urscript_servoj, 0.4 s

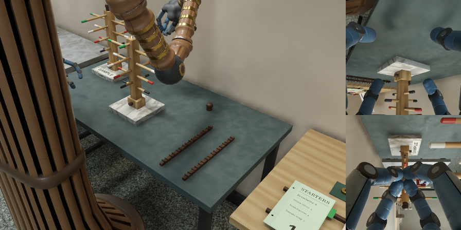R joints 19 25 -30 104 50 -103 -93, 675 -25 1129, 10 61 -79, -60 67 44, 8, tips 0 -13 176, 14 -2 176, -2 14 177, -14 2 177. L joints -49 -55 42 120 64 -58 -109, 333 323 881, 24 -49 -84, 37 84 -39, 120, tips 0 70 179, 70 0 179, 0 -70 179, -69 0 179. Torso joints 556. Camera -573 -857 1657, 70 44 -56, 53 -84 1
servoj([0.3389, 0.4409, -0.5281, 1.8236, 0.8670, -1.7999, -1.6214]) # right
rq_move(245) # right
set_thumb([0.000, -0.013, 0.176]) # right
set_index([0.014, -0.002, 0.176]) # right
set_middle([-0.002, 0.014, 0.177]) # right
set_ring([-0.014, 0.002, 0.177]) # right
servoj([-0.8552, -0.9515, 0.7353, 2.0904, 1.1234, -1.0163, -1.8984]) # left
rq_move(99) # left
set_thumb([0.000, 0.070, 0.179]) # left
set_index([0.070, 0.000, 0.179]) # left
set_middle([0.000, -0.070, 0.179]) # left
set_ring([-0.069, 0.000, 0.179]) # left
set_torso([0.556])

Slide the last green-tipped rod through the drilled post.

servoj([0.3430, 0.4214, -0.5310, 1.8543, 0.8624, -1.8123, -1.6124]) # right
rq_move(255) # right
set_thumb([0.000, -0.009, 0.174]) # right
set_index([0.005, 0.000, 0.170]) # right
set_middle([-0.001, 0.003, 0.170]) # right
set_ring([-0.004, 0.000, 0.171]) # right
set_index([0.069, 0.000, 0.179]) # left
set_ring([-0.070, 0.000, 0.179]) # left
